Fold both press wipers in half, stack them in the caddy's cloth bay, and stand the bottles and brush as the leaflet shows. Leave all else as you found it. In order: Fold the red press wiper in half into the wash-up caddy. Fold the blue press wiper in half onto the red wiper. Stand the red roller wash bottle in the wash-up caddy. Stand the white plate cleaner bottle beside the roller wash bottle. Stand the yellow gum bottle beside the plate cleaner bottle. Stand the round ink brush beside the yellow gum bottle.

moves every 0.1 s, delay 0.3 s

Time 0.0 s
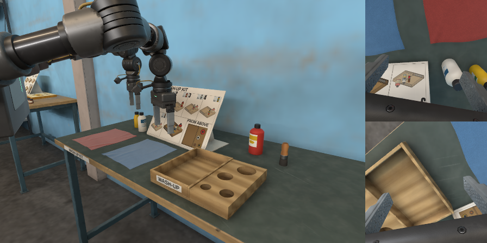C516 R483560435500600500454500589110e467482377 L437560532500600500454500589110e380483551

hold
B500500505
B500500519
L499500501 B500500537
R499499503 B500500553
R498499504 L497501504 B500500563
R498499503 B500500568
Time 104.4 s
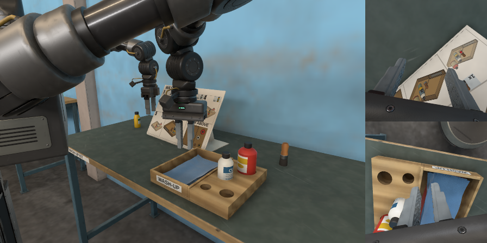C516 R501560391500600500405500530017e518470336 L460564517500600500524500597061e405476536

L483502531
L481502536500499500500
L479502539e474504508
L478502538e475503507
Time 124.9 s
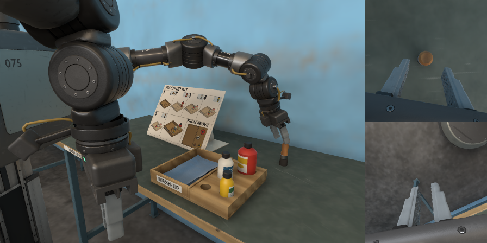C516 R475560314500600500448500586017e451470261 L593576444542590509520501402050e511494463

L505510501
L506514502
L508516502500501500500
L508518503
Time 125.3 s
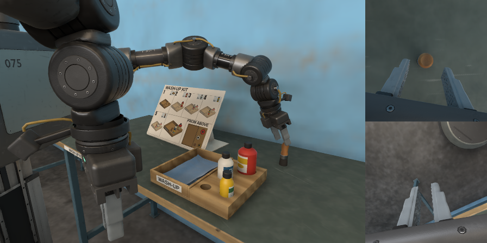C516 R475560314500600500448500586017e451470261 L594578444542590509520500402050e511495462

L508516503500500500495
L507514503
L506512502
L504509501500500500497
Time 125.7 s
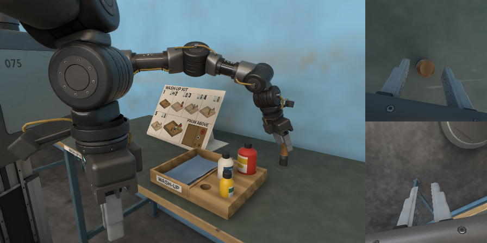C516 R475560314500600500448500586017e451470261 L597584445542590509519501402050e512501458

L503507501
hold
hold
hold
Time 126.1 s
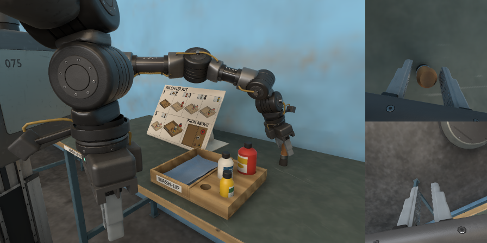C516 R475560314500600500448500586017e451470261 L599589446542590509520501402042e513506454

L500500500500500500495
hold
L499500500500500500495
hold
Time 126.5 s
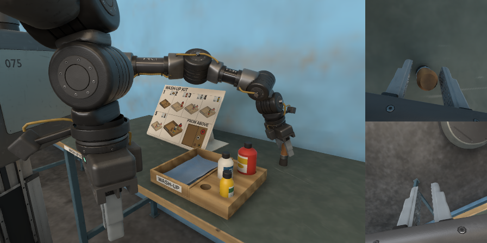C516 R475560314500600500448500586017e451470261 L599589446542590509520500402037e513507454

L500499500500500500495
hold
L500500500500500500495
hold
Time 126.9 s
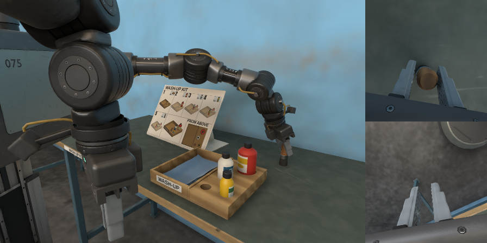C516 R475560314500600500448500586017e451470261 L599589446542590509520500402027e513507454

L499501500500500500495
hold
L500501500500500500495
hold
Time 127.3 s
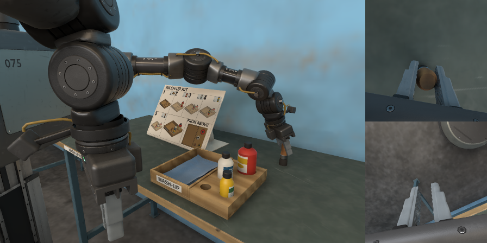C516 R475560314500600500448500586017e451470261 L599589446542590509520500402025e513507454

hold
L499495500
L498488500
L497478500
L495471498
L491463496e496475515
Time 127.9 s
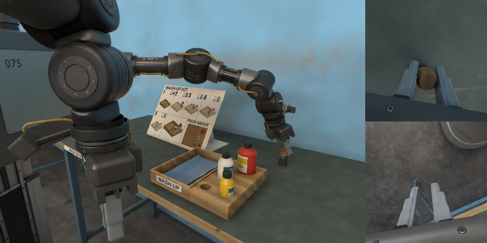C516 R475561314500600500448500586017e451470261 L599588446542590509520501402025e513506455

L487458494500501500500
L483457492500502501500
L480460490500503501500
L476465487
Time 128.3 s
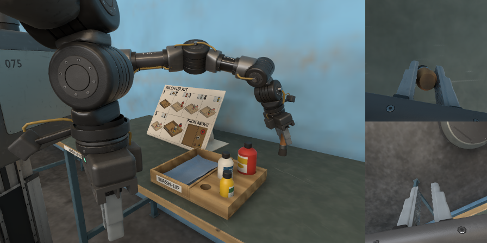C516 R475561314500600500448500586017e451470261 L597576445542590509520500402025e512499458

L474466485500502500500
L470470484500502500500
L468474483500503501500
L465482480500503501500
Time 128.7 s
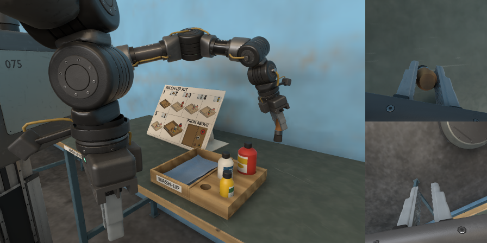C516 R475560314500600500448500586017e451470261 L589561441543590507516500401025e509487466

L463488477500503501500
L461495475500504501500
L461497475500504501500e496490503
L460499474500504501500e496487498
